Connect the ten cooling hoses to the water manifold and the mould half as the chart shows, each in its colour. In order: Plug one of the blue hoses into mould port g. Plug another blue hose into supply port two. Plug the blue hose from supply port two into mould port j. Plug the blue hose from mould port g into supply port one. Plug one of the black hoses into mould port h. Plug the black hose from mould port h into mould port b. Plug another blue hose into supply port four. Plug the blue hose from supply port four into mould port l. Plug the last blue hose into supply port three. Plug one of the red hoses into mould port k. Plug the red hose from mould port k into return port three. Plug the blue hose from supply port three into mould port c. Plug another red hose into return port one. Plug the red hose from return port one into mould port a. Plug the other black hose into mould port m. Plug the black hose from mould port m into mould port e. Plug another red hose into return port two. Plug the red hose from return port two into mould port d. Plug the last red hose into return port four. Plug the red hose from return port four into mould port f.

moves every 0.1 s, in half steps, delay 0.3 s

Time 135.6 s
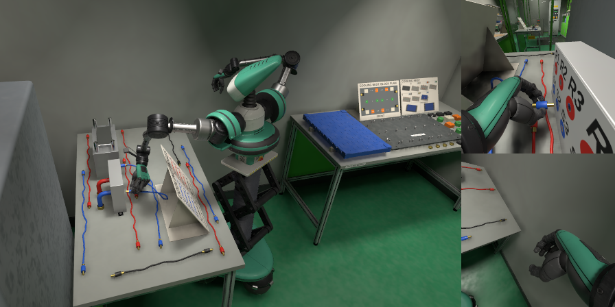C534 R500723751500600501425500566028t515525624i521568625m504568626r488569622l472571609e604664736 L400797589460581457443515581014t515467624i524441625m506437624r490457556l478458551e434700588

Lt502488497
hold
Li499507498
L498498498
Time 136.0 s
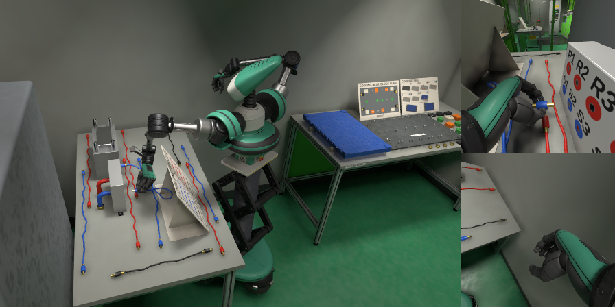C534 R500723751500600501425500566028t515525624i521568625m504568626r488569622l472571609e604664736 L405797591460581457442514580014t516468624i523441625m506437624r490457556l478458551e434699588

L487498497
L476498491
L469500488500500498500
L467500489e500506498
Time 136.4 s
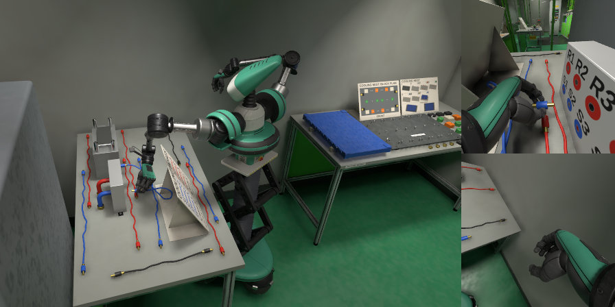C534 R501723751500600501425500566028t515525624i521568625m504568626r488569622l472571609e604664736 L403797590460581457442515580014t516467625i524440625m506437625r490457556l478458551e434699588

L472498492e500506498
L478498492
L487498495
L491500498
